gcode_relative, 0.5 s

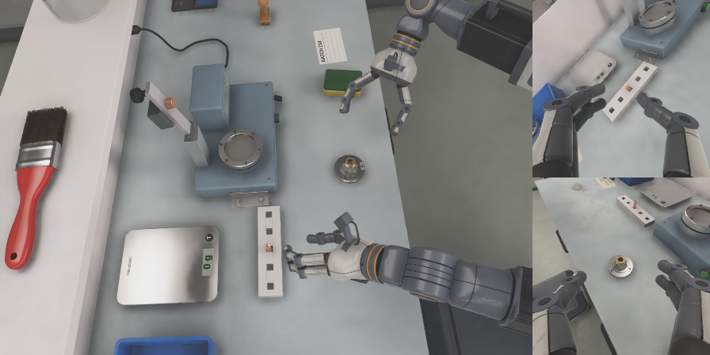R 515 -385 121, 44 63 -64, 85 -52 8, 98, tips 0 -58 146, 12 58 147, -12 57 146. L 677 -95 139, 72 -38 -58, -67 -61 -43, 43, tips 0 30 145, 12 -30 146, -12 -29 147. Camera 672 145 889, 8 -46 -88, -99 2 -10

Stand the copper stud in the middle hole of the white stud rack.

T1 G91 G1 X-0.8 Y-1.1 Z2.3
T2 G91 G1 X-1.3 Y0.7 Z1.9 A0.0 B0.0 C0.0 S42.7
